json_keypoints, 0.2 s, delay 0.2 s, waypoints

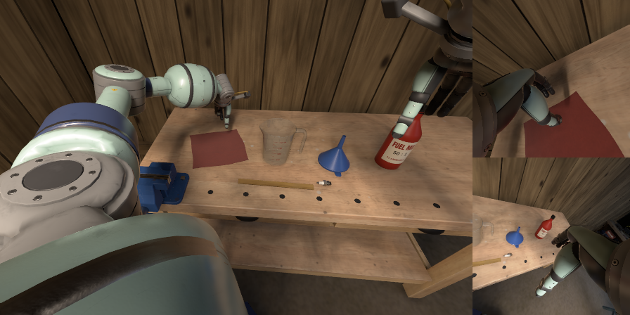R 524 101 366, 0 0 -100, 100 0 0, 96, tips 15 -12 123, 21 106 124, 4 106 125, -13 107 122. L 548 670 77, -1 0 -100, -47 -88 0, 50, tips 15 -13 125, 24 -77 126, 6 -80 125, -10 -41 66. Camera 104 64 554, 47 57 -68, 76 -65 -1
{"right": {"points": [523.6, 101.3, 486.4, 465.6, 101.3, 366.3, 581.6, 101.2, 366.4], "thumb": [14.9, -12.0, 123.1], "index": [21.1, 105.6, 124.2], "middle": [3.9, 106.3, 125.3], "ring": [-12.6, 106.7, 121.6]}, "left": {"points": [549.2, 670.1, 197.2, 531.7, 639.2, 77.3, 564.5, 701.0, 77.1], "thumb": [15.2, -13.4, 124.6], "index": [23.7, -77.2, 125.5], "middle": [5.9, -79.6, 125.4], "ring": [-9.8, -40.6, 65.8]}}

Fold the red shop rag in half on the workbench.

{"right": {"points": [523.6, 101.4, 485.8, 465.7, 101.4, 365.8, 581.7, 101.3, 365.8]}, "left": {"points": [562.7, 684.0, 169.2, 548.8, 658.2, 49.2, 576.4, 710.0, 49.2], "thumb": [15.2, -20.1, 123.6], "index": [23.7, -73.2, 125.5], "middle": [5.8, -74.1, 124.3], "ring": [-9.8, -40.6, 65.7]}}
